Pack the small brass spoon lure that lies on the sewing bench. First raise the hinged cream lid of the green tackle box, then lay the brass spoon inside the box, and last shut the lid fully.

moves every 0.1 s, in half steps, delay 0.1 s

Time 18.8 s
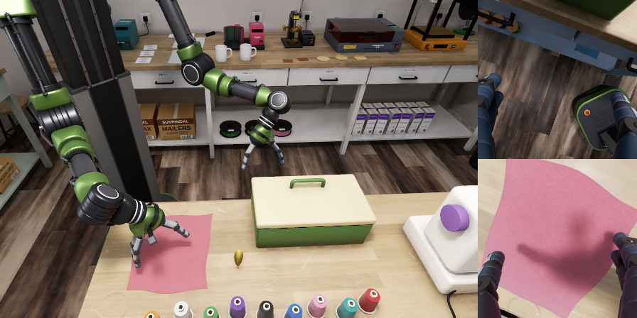C541 R445679362516599496415512449126t500425646i512574647m488574647e370616425 L522679452506596472404498471126t500575645i512426647m488426647e460613513

R498498501 L498498501
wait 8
R502496501t500501500i500499500m500499500 L502496501t500499500i500501500m500501500
R511486497501504502500t500502501i500498501m500498501 L514484495501492496500t500497501i500502501m500502501
R523472490502508507500t500509503i500494502m500494502 L530466489503484495500t500492503i500506502m500506502
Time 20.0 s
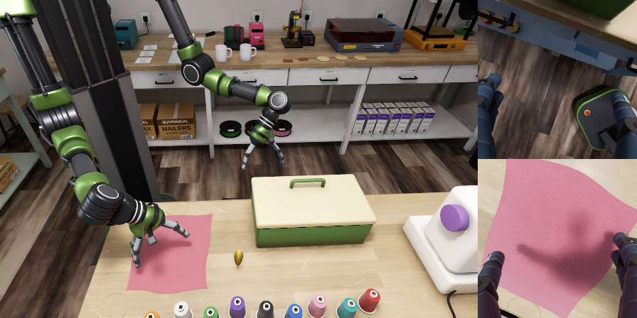C541 R445679362516599496415512449126t500425646i512573647m488573647e370616425 L522679452506596472404498471126t500575645i512426647m488426647e460613513

R542450482503514513500t500504500i500496500m500496500 L553442479506472491500t500496501i500502501m500502501
R555434479504518516500t500506499i500493499m500493499 L570420471507464489500t500491503i500507502m500507502
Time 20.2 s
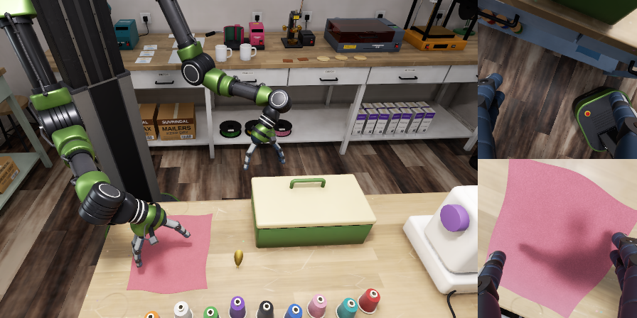C541 R447678361515599496414511450126t500428647i512572648m488572648e372615424 L524677451509596473405499467126t500572646i512428647m488428647e460612512

R567420480504522516500t500506498i500494499m500494499 L575404466507458489500t500501498i500500499m500500499
R571414483504524516500t500505501i500497501m500497501 L574394464504454491500t500496498i500505499m500505499
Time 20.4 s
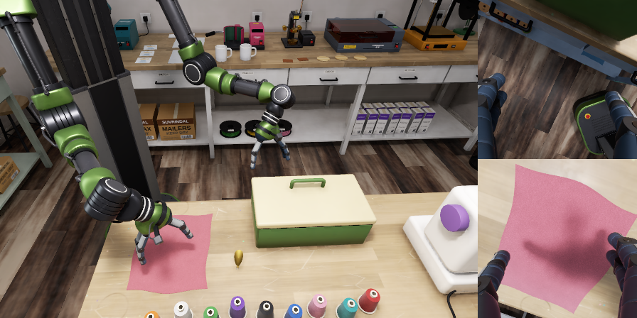C541 R451673359510599496411508454118t500432647i512567648m488567648e375613421 L530672449513596476409503459121t500568648i512430648m488430648e462611511

R570412487505526514500t500501499i500499499m500499499 L568388462502454492500t500501499i500499499m500499499
R570410494503526511500t500507499i500492499m500492499 L563384463498452493500t500490502i500507501m500507501
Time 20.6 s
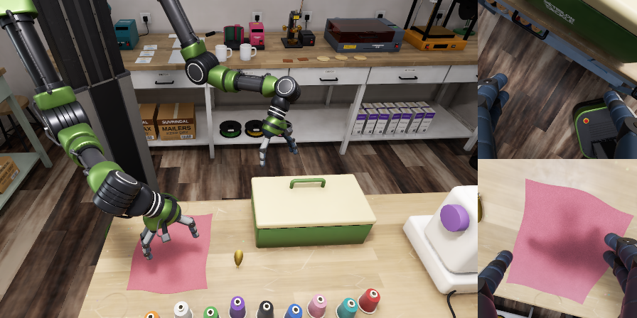C541 R457666358505600497408504461110t500436646i512564647m488564647e380611418 L536663446519596480415506448118t500567647i512433648m488433648e465610509

R569410497504526509500t500509499i500491499m500491499 L555382463495452495500t500497499i500504499m500504499
R568410501502526509500t500511500i500489500m500489500 L549380463491452496500t500495498i500509499m500509499
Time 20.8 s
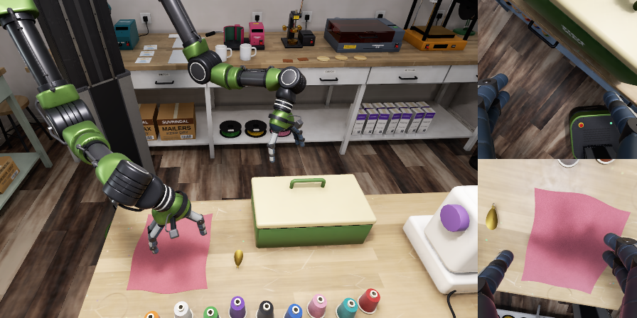C541 R463659357502600498405501468107t500437646i512562647m488562647e385608415 L542654443523596483423508437115t500565647i512434648m488434648e468608507

R567410505502528507500t500503500i500498500m500498500 L543376462488454497500t500495498i500508499m500508499
R566410507503528505500t500510501i500492501m500492501 L537376460486454498500t500496500i500503500m500503500
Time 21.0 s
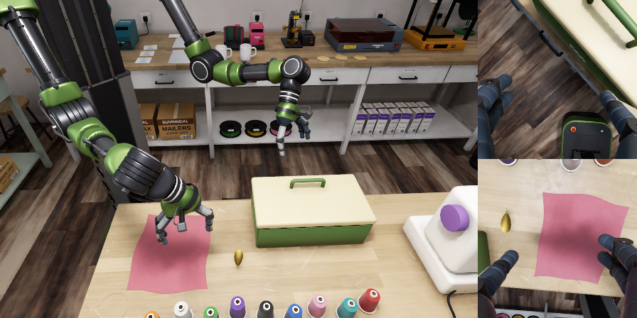C541 R468652357499600499403499475093t500445646i512555647m488555647e390605413 L547644440527595485433507426105t500561646i512439647m488439647e470606505

R565410511503526503500t500503500i500497500m500497500 L529374460484456500500t500484501i500511501m500511501
R566410515504526501500t500510497i500489497m500489497 L523372459481456501500t500496500i500506500m500506500
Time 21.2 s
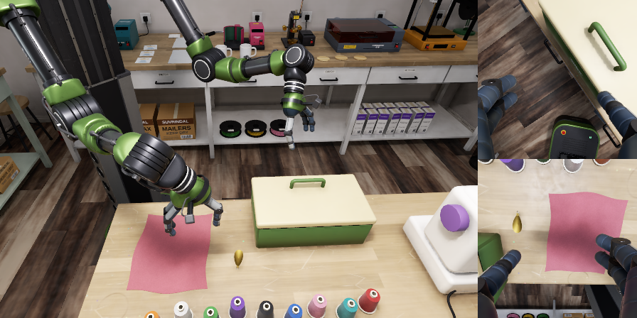C541 R474644357497600500402497483089t500447646i512553647m488553647e394603411 L550634437529595485443505418097t500558646i512443647m488443647e472604503

R563410519502526501500t500509493i500490494m500490494 L517370459478458505500t500498499i500503499m500503499
R563410521502526499500t500506498i500497500m500497500 L511368459476458506500t500498499i500502499m500502499
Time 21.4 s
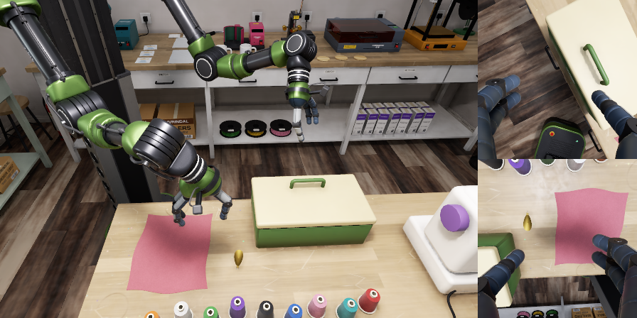C541 R480637358496600502401496490079t500452646i512548647m488548647e399599410 L553624433531594485454500411084t500550647i512449648m488449648e475602500

R562410523502526499500t500514497i500490500m500490500 L504368460473460507500i500503499m500503499
R562410524503526497500t500505493i500495493m500495493 L499368458471462509500t500495500i500508500m500508500
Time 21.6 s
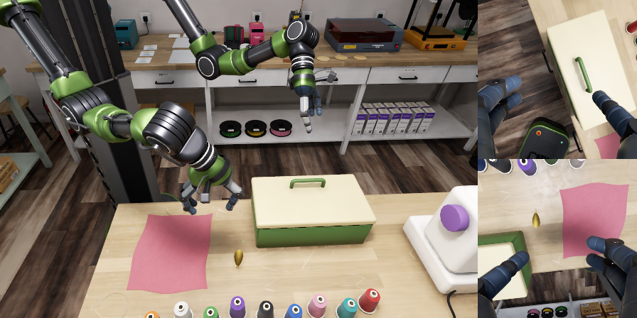C541 R485630359496600503400496498066t500458642i512542643m488542643e403596409 L554613429531593482465494406085t500552646i512449647m488449647e477599498

R561410528505526495500t500502493i500490485m500490485 L494368459468464510500t500495500i500505500m500505500
R558412530505526495500t500500491i500493487m500493487 L490368460468466512500t500495500i500505500m500505500
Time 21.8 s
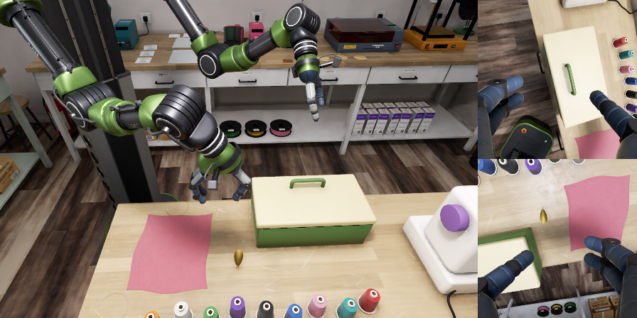C541 R490623361497600504400497505054t500465640i512537643m488537643e407593409 L554602426531593478476486404079t500548646i512452646m488452646e479597496

R549424527503522495500t500502493i500498493m500498493 L483366461466470512500t500495500i500505500m500505500
R536440522503516497500t500504495i500498498m500498498 L479368461465472514500t500495500i500505500m500505500
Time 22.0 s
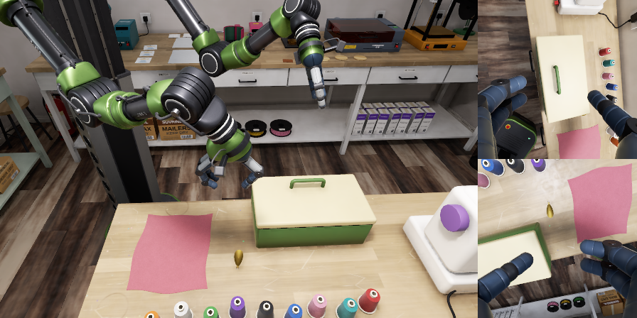C541 R496615364499600506401498513050t500464635i512532632m488532632e411589409 L554592422530591473487476404073t500545646i512455647m488455647e481595494

R521462514501510496500t500502498 L478388467470478513500t500495500i500505500m500505500
Rt500505499i500496499m500496499 L480410474475484510500t500495500i500505500m500505500
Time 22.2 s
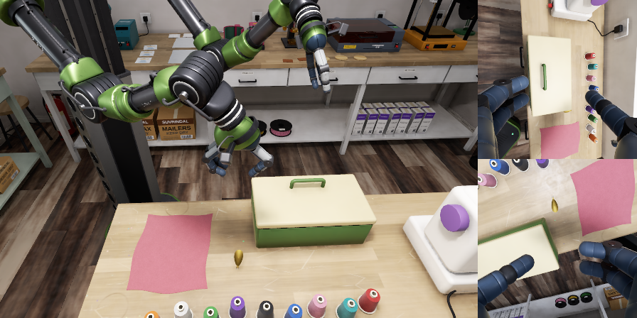C541 R500610366500600506402499518047t500466630i512531631m488531631e414587409 L553581419529590467496467406067t500542646i512458647m488458647e482592492

Rt500501500i500499500m500499500 L485446486t500495500
Rt500505498i500497499m500497499 L491472494491496502500t500487498i500510499m500510499
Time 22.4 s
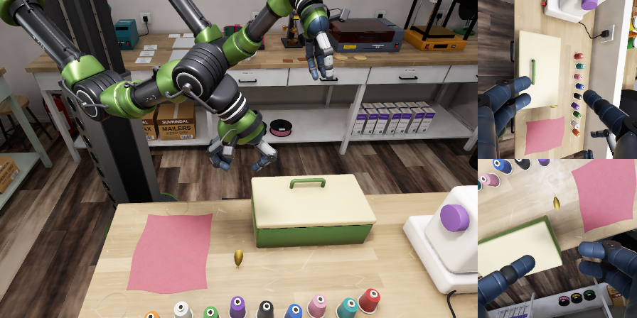C541 R501608366501600507402500520044t500468630i512530630m488530630e415586409 L551573416528588462502459409061t500540646i512461647m488461647e483590490

Rt500499500i500501501m500501501 Lt500496500i500503500m500503500
Rt500499500 Lt500502500i500499500m500499500
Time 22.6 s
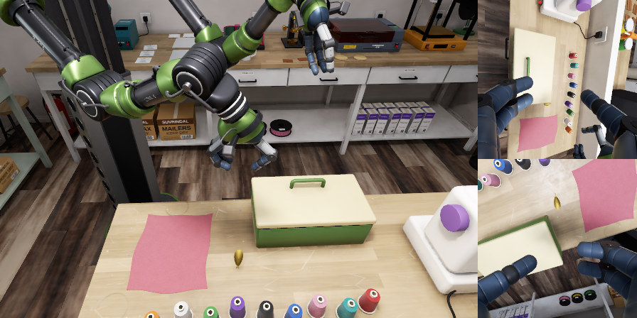C541 R501608366501600507402500520042t500470630i512529630m488529630e415586409 L550569415528587459504456410054t500535645i512464646m488464646e484589490

L498498501i500497501m500497501
Ri500501500m500501500 Li500498500m500498500
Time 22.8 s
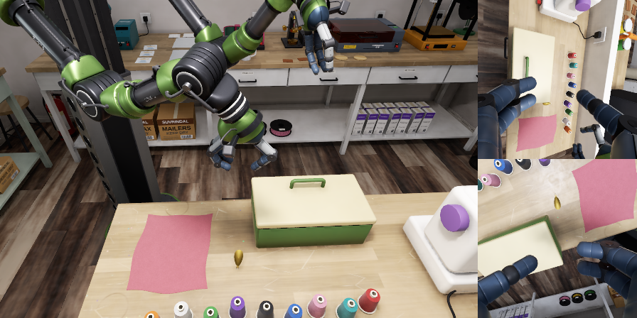C541 R501608366501600506402500520042t500469629i512529631m488529631e415586409 L550569415528587459504456410050t500533645i512466646m488466646e484590490

hold
R496498501
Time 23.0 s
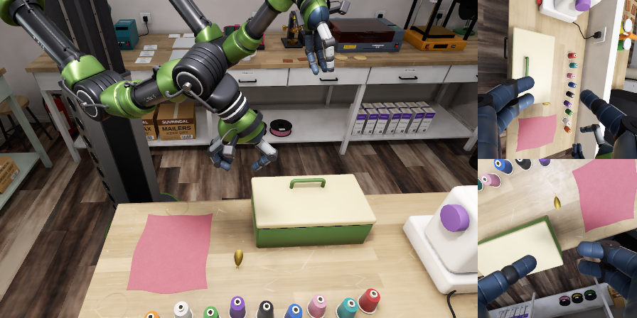C541 R501608366501600506402500520043t500469630i512530631m488530631e415586409 L551569415528587459504456410055t500537645i512464646m488464646e484590490

R493496502 L496496501
L493496502
hold
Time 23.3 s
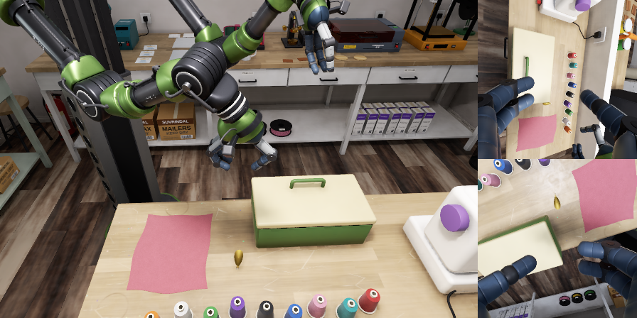C541 R501608366501600506402500520044t500469630i512530631m488530631e415586409 L550569415528587459504456410055t500537645i512464646m488464646e484590490

R496498501
hold
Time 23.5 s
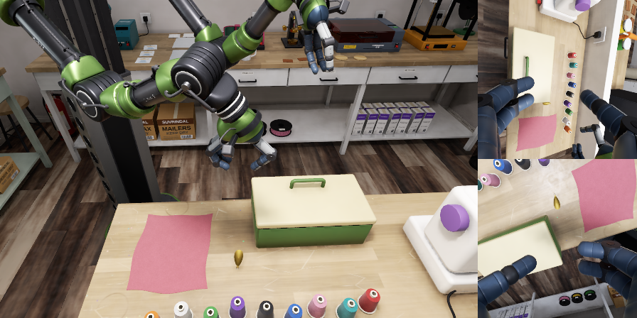C541 R501608367501600506402500520044t500469630i512530631m488530631e415586409 L550569415528587459504456410055t500537645i512464646m488464646e484590490

hold
R498500501 L498500501
R498506501e503502497 L498506501e501504498
R498514501e503512497 L498516501e502514499
